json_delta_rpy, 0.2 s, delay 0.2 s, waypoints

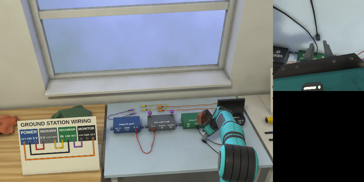R 633 188 58, 16 30 -94, -89 46 0, 31. Camera -576 39 1253, 72 36 -59, 42 -91 -3

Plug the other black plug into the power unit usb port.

{"arm": {"position": {"x": -9.8, "y": -16.0, "z": -33.3}, "rotation": {"roll": -6.3, "pitch": 3.3, "yaw": -4.5}, "grip": 0.23}}
